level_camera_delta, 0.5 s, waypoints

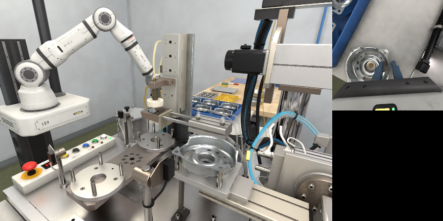R 4 417 1049, 33 94 -1, -3 -1 -100, 24. Camera 1316, 0 34 94, 100 0 0

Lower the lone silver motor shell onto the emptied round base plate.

R500500500500500500476
